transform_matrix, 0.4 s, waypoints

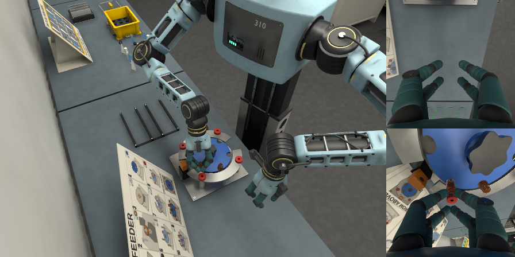R 374 47 967, 20 29 -94, -74 67 5, 8, tips 18 -11 131, 19 13 131, -19 6 130, -19 -6 130. L 352 281 1031, 0 0 -100, -95 31 0, 28, tips 19 22 131, 19 -22 132, -19 -22 131, -19 22 131. Base. Camera 742 396 1753, -46 -47 -76, -70 71 -2
right matrix: -0.641 -0.742 0.196 0.374 -0.687 0.668 0.285 0.047 -0.343 0.048 -0.938 0.967; gripper: 0.008; thumb: 0.018 -0.011 0.131; index: 0.019 0.013 0.131; middle: -0.019 0.006 0.130; ring: -0.019 -0.006 0.130
left matrix: -0.310 -0.951 -0.004 0.352 -0.951 0.310 -0.001 0.281 0.002 0.004 -1.000 1.031; gripper: 0.028; thumb: 0.019 0.022 0.131; index: 0.019 -0.022 0.132; middle: -0.019 -0.022 0.131; ring: -0.019 0.022 0.131
base: 0.000 0.000 0.000

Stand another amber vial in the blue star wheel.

right matrix: -0.641 -0.742 0.196 0.373 -0.687 0.669 0.285 0.046 -0.342 0.048 -0.938 0.957; gripper: 0.000; thumb: 0.018 -0.006 0.129; index: 0.019 0.005 0.128; middle: -0.019 0.000 0.127; ring: -0.019 0.000 0.127
left matrix: -0.310 -0.951 -0.004 0.352 -0.951 0.310 0.000 0.281 0.001 0.004 -1.000 1.031; index: 0.019 -0.023 0.132; middle: -0.019 -0.021 0.131; ring: -0.019 0.021 0.131
